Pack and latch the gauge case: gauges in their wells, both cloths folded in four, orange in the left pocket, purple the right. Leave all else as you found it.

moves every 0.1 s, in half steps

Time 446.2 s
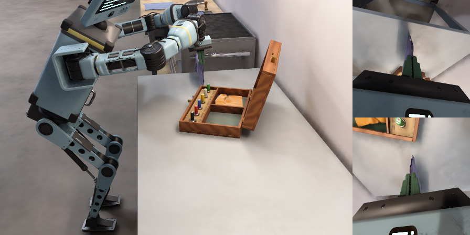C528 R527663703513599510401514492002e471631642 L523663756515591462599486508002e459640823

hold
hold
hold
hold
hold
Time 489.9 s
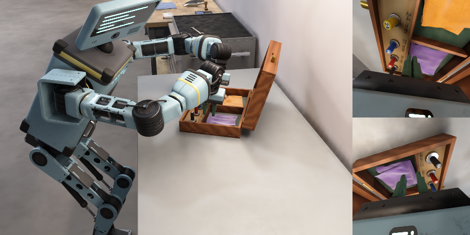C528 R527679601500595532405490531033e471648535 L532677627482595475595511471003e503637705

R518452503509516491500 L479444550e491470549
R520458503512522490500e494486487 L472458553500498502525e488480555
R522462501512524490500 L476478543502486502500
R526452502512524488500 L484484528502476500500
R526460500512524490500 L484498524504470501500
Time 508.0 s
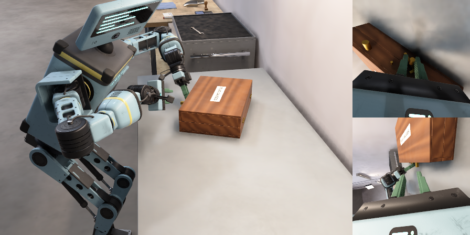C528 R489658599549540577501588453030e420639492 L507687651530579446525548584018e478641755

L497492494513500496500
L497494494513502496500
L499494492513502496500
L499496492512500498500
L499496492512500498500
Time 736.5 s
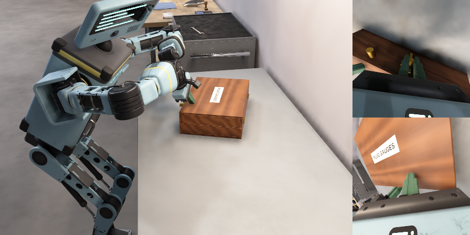C528 R511671611538582543477553419000e457624518 L504684642534587465524528593012e491636738

hold
hold
hold
hold
hold
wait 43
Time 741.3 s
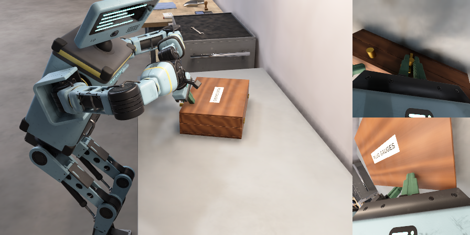C528 R511671611538582543477553419000e457624518 L504684642534587465524528593012e492636738

hold
hold
hold
hold
hold
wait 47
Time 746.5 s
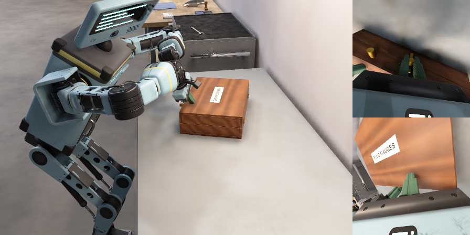C528 R511671611538582543477553419000e457624518 L504684642534587465525528593012e492636738

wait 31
R500546516
R502546516
hold
hold
hold
L496490471492508497500
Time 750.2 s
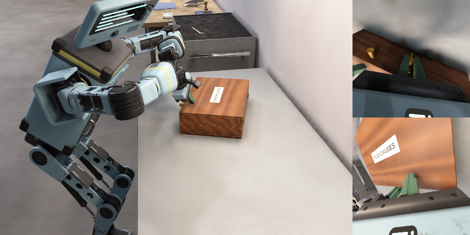C528 R511671611538582543477554419000e457624518 L504684642534587465525528593012e492636738

L496490469494508497500
L496490469497508495500
L497492467
L497492467492508497500
hold
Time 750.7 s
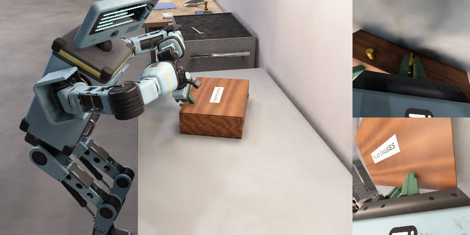C528 R511671611538582543477553419000e457624518 L504684642535588468524524594012e493635736

hold
hold
hold
hold
hold
hold
hold
L497492467490510499500
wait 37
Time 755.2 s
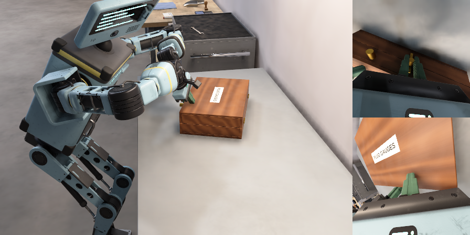C528 R511671612538582543477553419000e457624518 L504684642536588468525524594012e493635736

hold
hold
hold
L496492469
hold
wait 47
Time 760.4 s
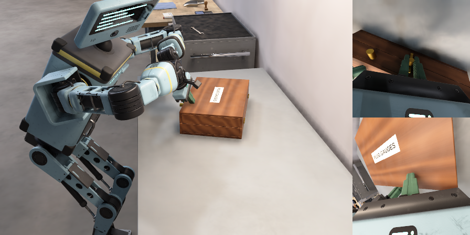C528 R511671612538582543477554419000e457624518 L504684642536588468525524594012e493635736

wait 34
R500546516
hold
R501546518
hold
hold
hold
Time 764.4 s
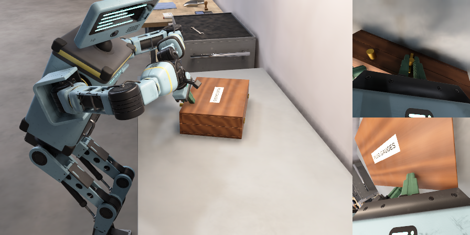C528 R511671612538582543477553419000e457624518 L504684641536588468525524594012e493635736

L496492469494508499500
L496492469496508497500
hold
L497492467494510497500
hold
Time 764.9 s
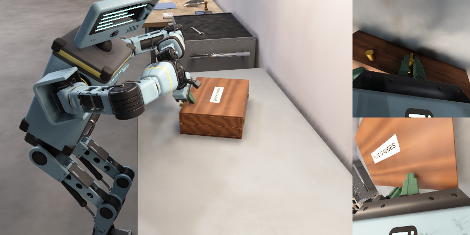C528 R511671612538582543477553419000e457624518 L504684642536589471525520595012e494634734

hold
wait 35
L496492469
hold
hold
hold
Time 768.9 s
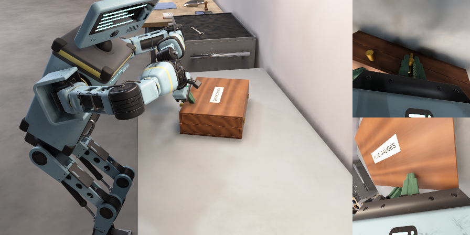C528 R511671612538582543477553419000e457624518 L504684641537589471525520595012e494634733

hold
hold
hold
hold
hold
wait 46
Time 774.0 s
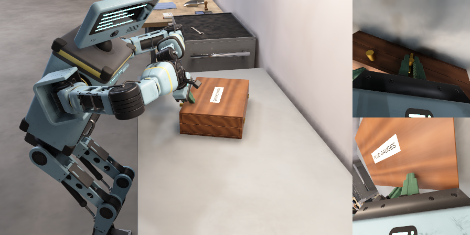C528 R511671612538582543477554419000e457624518 L504684641537588471525520595012e494634733

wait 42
R502544516
hold
R502546516
hold
hold
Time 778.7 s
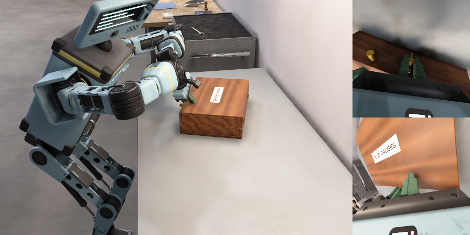C528 R511671612538582543477553419000e457624518 L504684641537588471525521595012e494634733

L496492469494508499500
L496492469496508499500
L496492469496510497500
hold
L496492469494510499500
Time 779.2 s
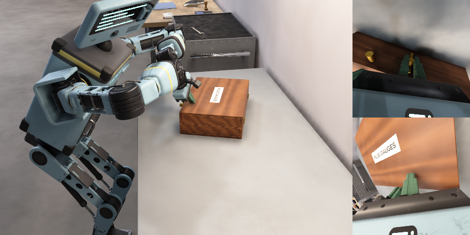C528 R511671612538582543477553419000e457624518 L504684641537589474525517595012e495633731

hold
hold
hold
hold
hold
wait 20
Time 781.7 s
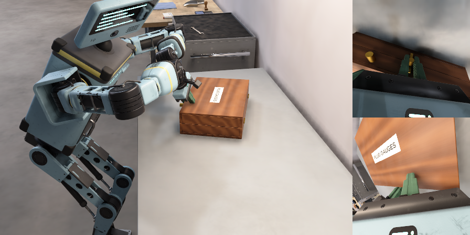C528 R511671612538582543477553419000e457624518 L504684641537589475525516595012e495632731

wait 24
R500546516
hold
hold
hold
hold
hold
hold
hold
hold
hold
hold
hold
hold
hold
hold
hold
hold
hold
hold
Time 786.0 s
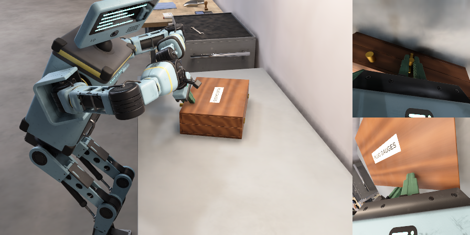C528 R511671612538582543477554419000e457624518 L504684641537589475525516595012e495632730

hold
hold
hold
hold
hold
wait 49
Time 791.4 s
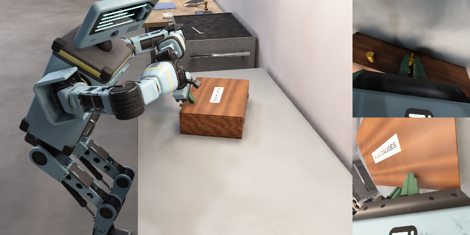C528 R511671612538582543477554419000e457624518 L504684641537589475525516595012e495632730

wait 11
R500546516
R501546518
hold
hold
hold
L496494469492508499500
L496496469494508497500
L496496469494510497500
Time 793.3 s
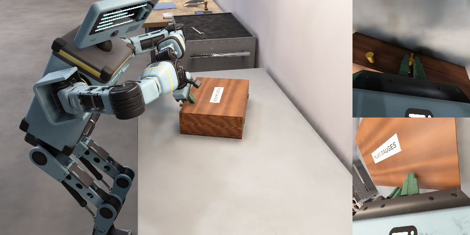C528 R511671612538582543477553419000e458624519 L504684641538590476525515596012e496632729

L497498467494510497500
hold
hold
hold
hold
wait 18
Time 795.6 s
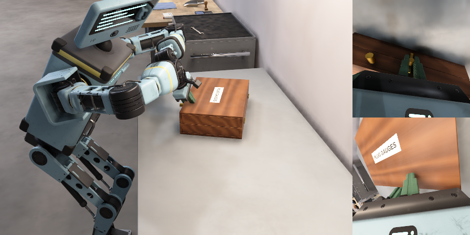C528 R511671612538582543477553419000e458624519 L504684641539589478525513596012e496632728

hold
hold
hold
hold
hold
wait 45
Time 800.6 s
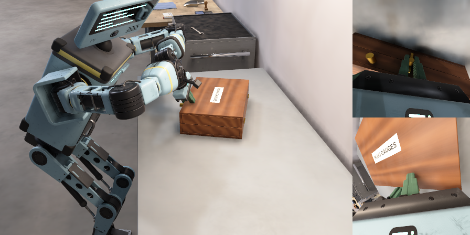C528 R511671612538582543477553419000e458624519 L504684640539589477525513596012e496632728

hold
hold
hold
hold
hold
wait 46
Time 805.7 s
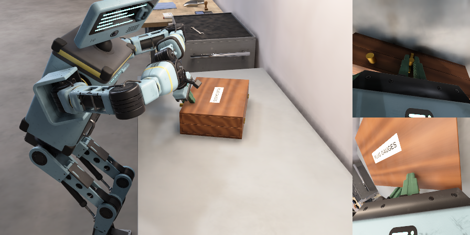C528 R511671613538582543477553419000e458624519 L504684640539589477525513596012e496632728

hold
R501546518
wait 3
L496498471494510501500
hold
L496498471496510499500
hold
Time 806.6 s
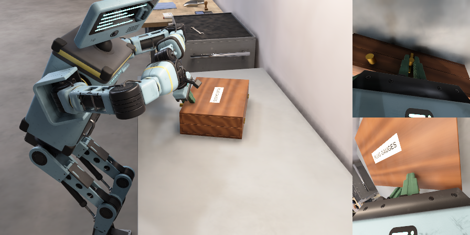C528 R511671613538582543477553419000e458624519 L504684640539590479526511596012e496631727

hold
hold
hold
hold
L496498469492508501500
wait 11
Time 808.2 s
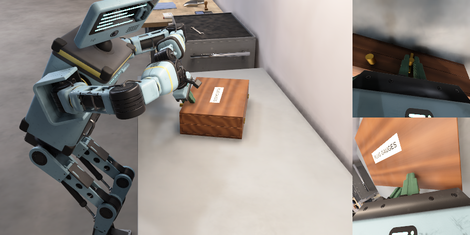C528 R511671613538582543477553419000e458624519 L504684640539590480525510596012e497631726

hold
hold
hold
hold
hold
hold
hold
hold
hold
L496498471
hold
L496498471492510501500
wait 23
L496498471
hold
hold
hold
hold
hold
hold
hold
hold
hold
hold
hold
hold
hold
hold
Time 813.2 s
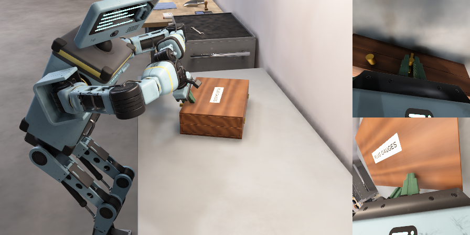C528 R511671613538582543477553419000e458624519 L504684640539590480525510596012e497631726

hold
hold
hold
hold
hold
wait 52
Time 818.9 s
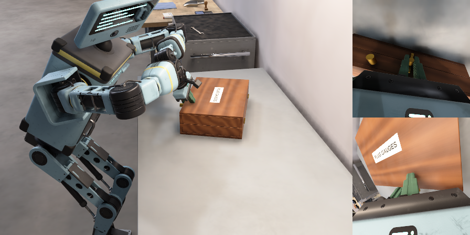C528 R511671613538582543477554419000e458624519 L504684640539590480525510596012e497631726

hold
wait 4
L496498471494510499500e502494488
L496498471496510499500
L496500469496508499500
hold
